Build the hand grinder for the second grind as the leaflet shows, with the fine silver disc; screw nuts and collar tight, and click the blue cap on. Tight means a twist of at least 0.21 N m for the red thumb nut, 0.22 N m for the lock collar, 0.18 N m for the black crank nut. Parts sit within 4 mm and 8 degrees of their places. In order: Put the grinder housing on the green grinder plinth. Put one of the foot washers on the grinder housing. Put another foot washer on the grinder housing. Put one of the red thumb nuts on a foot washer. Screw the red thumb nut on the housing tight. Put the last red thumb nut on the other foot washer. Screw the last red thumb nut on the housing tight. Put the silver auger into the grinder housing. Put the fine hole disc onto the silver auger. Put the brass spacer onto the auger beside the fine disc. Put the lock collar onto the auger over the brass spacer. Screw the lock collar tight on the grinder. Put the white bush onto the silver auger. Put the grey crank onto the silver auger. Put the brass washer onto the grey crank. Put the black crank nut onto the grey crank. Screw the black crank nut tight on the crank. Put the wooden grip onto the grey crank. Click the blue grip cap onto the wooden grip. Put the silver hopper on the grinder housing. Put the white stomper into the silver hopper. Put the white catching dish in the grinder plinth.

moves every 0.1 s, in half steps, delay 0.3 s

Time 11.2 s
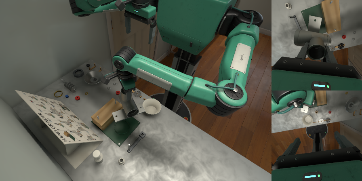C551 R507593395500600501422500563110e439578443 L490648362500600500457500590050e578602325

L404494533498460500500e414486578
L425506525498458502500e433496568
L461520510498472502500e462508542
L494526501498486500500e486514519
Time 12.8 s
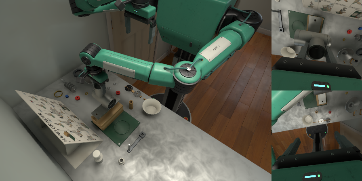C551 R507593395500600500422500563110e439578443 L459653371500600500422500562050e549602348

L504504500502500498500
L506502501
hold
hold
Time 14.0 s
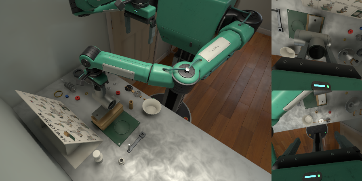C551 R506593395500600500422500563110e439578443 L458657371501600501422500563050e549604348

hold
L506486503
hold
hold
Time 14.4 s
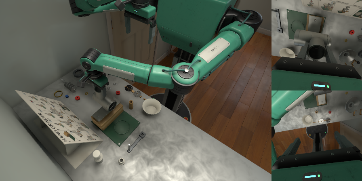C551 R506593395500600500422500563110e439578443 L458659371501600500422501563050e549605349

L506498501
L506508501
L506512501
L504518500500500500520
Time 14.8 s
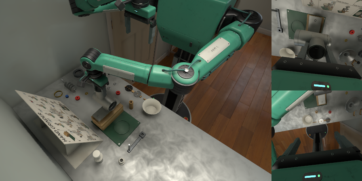C551 R506593395500600500422500563110e439578443 L458660372501600500422501563050e549605349

L504510500
hold
hold
hold
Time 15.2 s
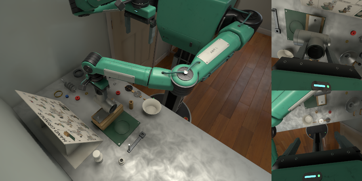C551 R507593395500600500422500563110e439578443 L458664371500600500422500563070e549607349

hold
hold
hold
L506464503
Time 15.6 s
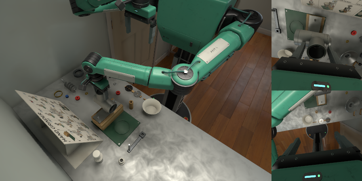C551 R506593395500600500422500563110e439578443 L458664371501600500422501563070e549607349

L506430501
L502416498
L502424498
L502452500
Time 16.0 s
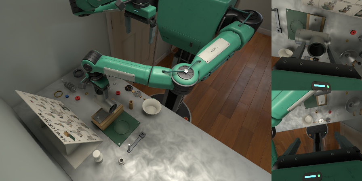C551 R507593395500600500422500563110e439578443 L459657372501600500422501563070e549604348

L502482500
hold
hold
hold
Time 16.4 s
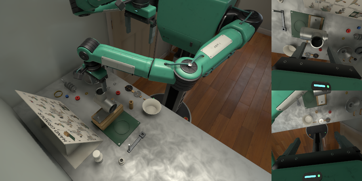C551 R507593395500600500422500563110e439578443 L458647371501600500422501563070e548599348

hold
B500500495
B500500482
B500500465
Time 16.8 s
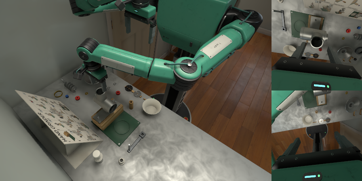C551 R507593395500600500422500563110e439578443 L458647371501600500422501563070e548598348

B499500450
B499500441
B499500440
L504496502 B499500447
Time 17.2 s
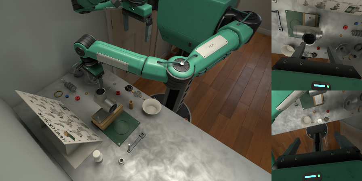C551 R501593402500600501428500570110e438578457 L450647383501600500428500570070e537599352

B499500460
B500500478
hold
hold
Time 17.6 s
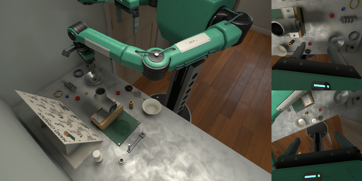C551 R492593418500600500440500580110e438578480 L439647407501600500440501580070e521598361

hold
hold
L505502507500500500497
L519522516502500498507
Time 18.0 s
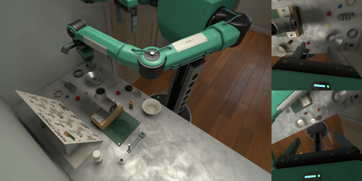C551 R492593418500600500441500581110e438578482 L439647407501600500441501581070e519598362

L535550530504500496489
L549578549504500496500
L558598562504500496484
L563606571505500494500
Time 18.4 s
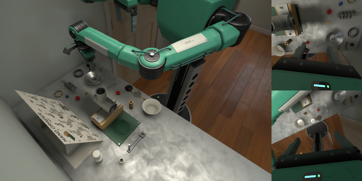C551 R491593419500600500441500581110e438578482 L442653411502600501441500581064e520602361

R504498500 L563606571502500496492
L559606570502500496500
L554608566
L547608555
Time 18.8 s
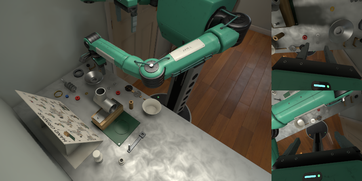C551 R491593418500600500441500581110e438578482 L454675426505600504441500581040e523616364

L540604544502500500500
L526580527
L513554511
L506526503
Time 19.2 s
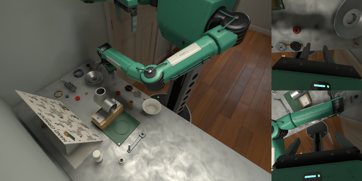C551 R491593418500600500441500581110e438578482 L464699438507600505441500581040e525630370

hold
hold
hold
L502498498
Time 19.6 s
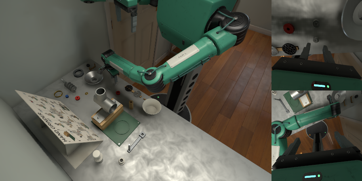C551 R491593418500600500441500581110e438578482 L465707440507600505441500581040e526633372

L500498500
L500500500
hold
hold
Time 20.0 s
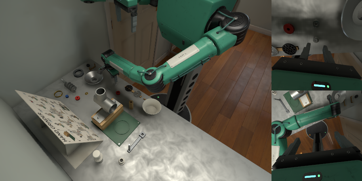C551 R491593418500600500441500581110e438578482 L465707439507600505441500581040e526633372

hold
L504512496
L505528494
L505534494
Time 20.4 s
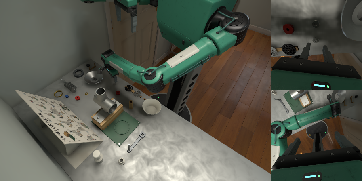C551 R491593418500600500441500581110e438578482 L465707440507600505441500581040e526633373

L504534496
L504530498
L504522498
L504512498
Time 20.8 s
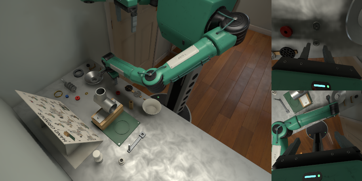C551 R491593418500600500441500581110e438578482 L465714439507600505441500581040e528636374

L502502498
L502500498500500500460
hold
hold
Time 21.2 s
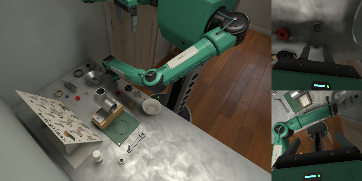C551 R492593418500600500441500581110e438578482 L466717438507600505441500581040e528638375

hold
hold
hold
L502470500
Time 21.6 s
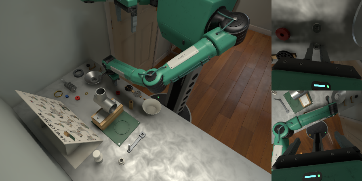C551 R491593418500600500441500581110e438578482 L465717438507600505441500581021e528638375

L504436500
L504398498
L505372494
L502358496
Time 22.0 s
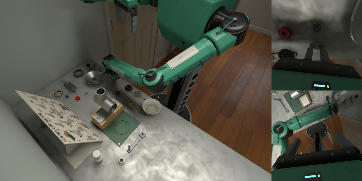C551 R491593418500600500441500581110e438578482 L465711439507600505441500581021e527635373

L502360500e484444480
L502386502
L502416502
L502454500
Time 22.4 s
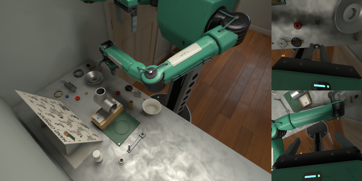C551 R492593418500600500441500581110e438578482 L465683438506600505441499581021e524623366

L504484500
hold
hold
hold
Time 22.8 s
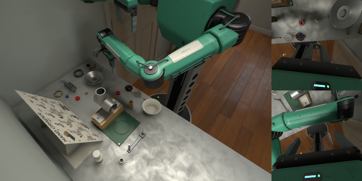C551 R491593418500600500441500581110e438578482 L465672438507600505441500581021e523618365

hold
hold
L504498500
hold
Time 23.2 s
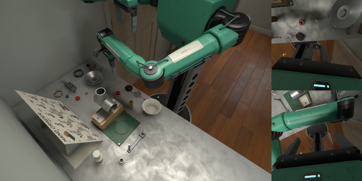C551 R491593418500600500441500581110e438578482 L465672438507600505441500581021e523618365

hold
hold
B500500504
B500500518
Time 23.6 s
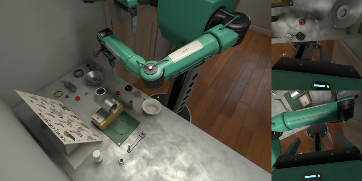C551 R491593418500600500441500581110e438578482 L466672438507600505441500581021e523618365

B500501536
B500501551
B500501559
B500501559
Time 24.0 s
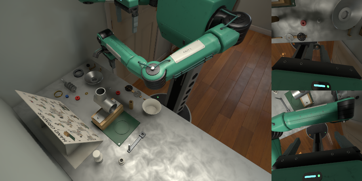C551 R494593414500600500437500577110e438578474 L467672432507600505437500577021e528618362

B500501552
B500500539
B500500521
hold
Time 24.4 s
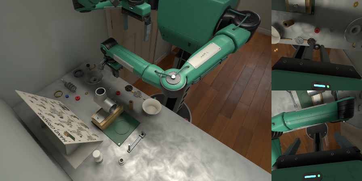C551 R505593397500600501425500566110e439578448 L475672411506600507425500566021e547618353

hold
hold
hold
hold
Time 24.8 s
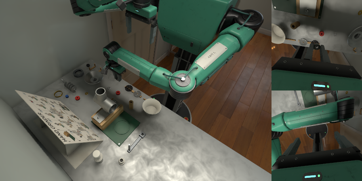C551 R507593395500600500422500563110e440578443 L477672408505600507422500563021e551618352

L502494496500532504500
L503492494501566506500
L503488488501584508500
L502488480499590508500
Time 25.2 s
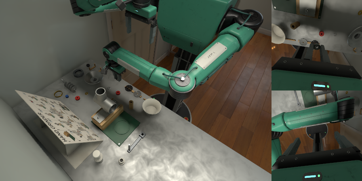C551 R507593395500600500422500563110e440578443 L477671408505600506428499570021e551617352

L501488474499592508500
L503492474499594506500
L501494472497594506500
L501496472497592506500
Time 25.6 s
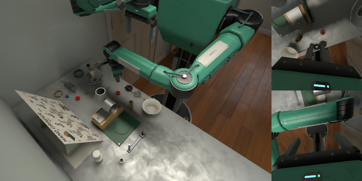C551 R507593395500600500422500563110e440578443 L477669404503600504486497599021e551612349

L501502470497592506500
L501508470498592504500
L499514468496592504500
L501518468494592503500
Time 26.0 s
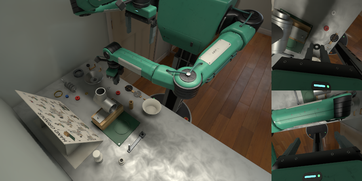C551 R507593395500600500422500563110e440578443 L476669398500600501553499585021e553608345

L501522472494592501500
L501528474494592499500
L501534474494592499500
L499538474494592501500
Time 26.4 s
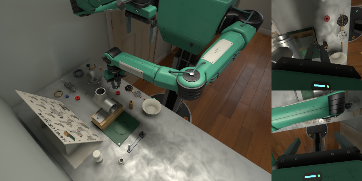C551 R507593395500600500422500563110e440578443 L476673391498600497595503532021e555606343

L496542476492592499500
L496542478492586499500
L496538483494562499500
L495530487496532500500
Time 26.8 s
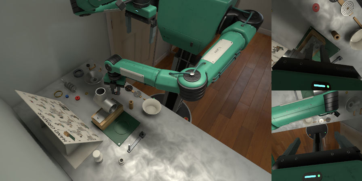C551 R507593395500600500422500563110e440578443 L475682385496600495593502464021e556606342

L496514496498512500500
L500502498500504500500
hold
hold
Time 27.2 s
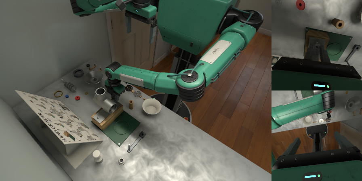C551 R507593395500600500422500563110e440578443 L474689382495600493579500438021e555608343

L504506500
L506516501498500500500
L506520503
L504518502
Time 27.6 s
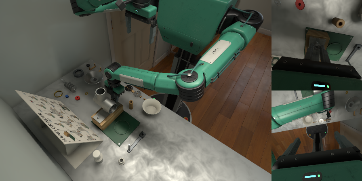C551 R507593395500600500422500563110e440578443 L474689382495600493578500438021e555608343

L504510502
hold
hold
L504508502
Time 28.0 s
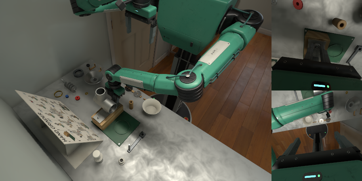C551 R507593395500600500422500563110e440578443 L474693382495600492578499437021e555610344

L504516502500500498515
L504512502502500498512
hold
hold
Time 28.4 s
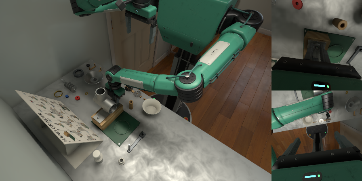C551 R507593395500600500422500563110e440578443 L474695382495600492578499438027e555611345

hold
hold
L502498500
L502494500
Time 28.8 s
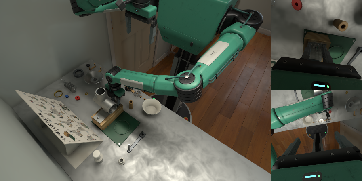C551 R507593395500600500422500563110e440578443 L474696383495600493578499438033e555612345

L504474502
L506448503
L508420505
L510406505
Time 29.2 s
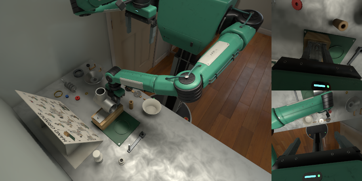C551 R507593395500600500422500563110e440578443 L474694383496600493578499438033e555611344

L506414503
L504434500
L502464498
L502486500
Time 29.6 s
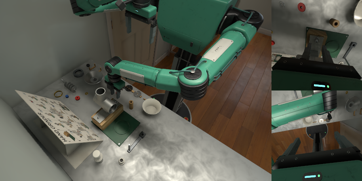C551 R507593395500600500422500563110e440578443 L475678383495600493578500438033e556603341

hold
hold
B500500499
B500500490
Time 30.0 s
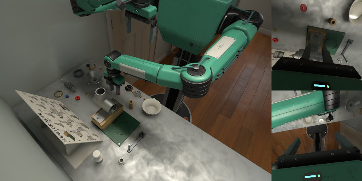C551 R507593395500600500422500563110e440578443 L475672383495600493578499438033e556598340

B500500474
B500500457
B500500445
B500499440
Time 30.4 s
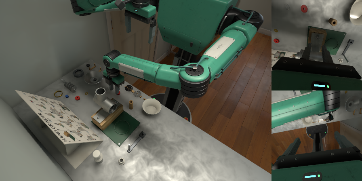C551 R505593397500600501424500566110e439578448 L472672387495600494576500435033e551598341

B500499443
B500500453
B500500468
L507498495500500502500
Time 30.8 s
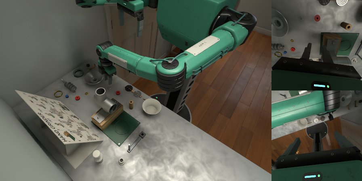C551 R494593413500600500437500577110e438578473 L460672408494600494564499423033e531598349

hold
hold
L502498500
hold
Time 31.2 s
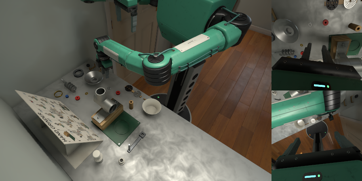C551 R492593418500600500441500581110e439578481 L457672415493600494559499419033e525598352

hold
hold
hold
L504502500500502500505
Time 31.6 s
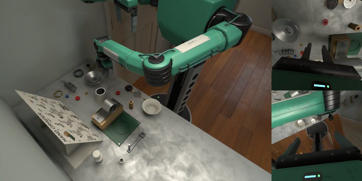C551 R491593418500600500441500581110e439578482 L457672415493600494559499420033e525598352

L501524512500512500500
L497550526500526500500
L496576540500548500500
L495594548502564500500
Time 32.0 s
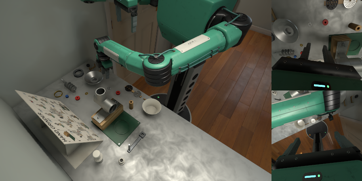C551 R492593418500600500441500581110e439578482 L457674416493600494556499417038e524599353

L497602546502558500500
L498596538500540502505
L500576522500520502500
L503552508500508502497
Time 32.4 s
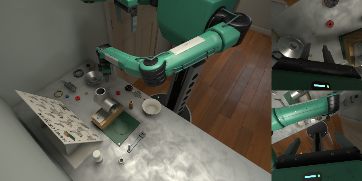C551 R491593418500600500441500581110e439578482 L456693425493600498520500402038e522610362

L504524500
L504506498
hold
hold
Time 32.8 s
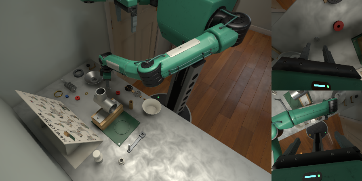C551 R492593418500600500441500581110e439578482 L455706428491600498510499401040e521617367

hold
hold
L502514500
L502530498
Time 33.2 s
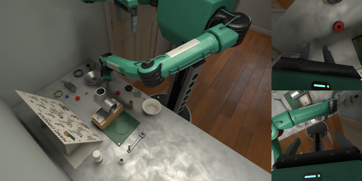C551 R492593418500600500441500581110e439578482 L456706428491600498511499401040e521617367

L504538500
L504538500
L504534500
L504528500
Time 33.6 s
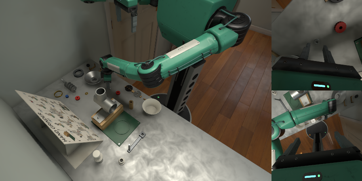C551 R492593418500600500441500581110e439578482 L456711428492600498511499401040e522620369

L504514500
hold
L502504498500498500500
L502504498500498500460
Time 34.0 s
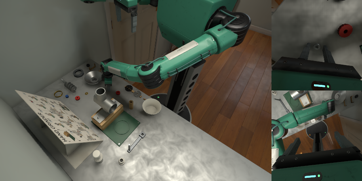C551 R492593418500600500441500581110e439578482 L456717428491600499511500401040e522624371

L502504498500500500500
hold
hold
hold
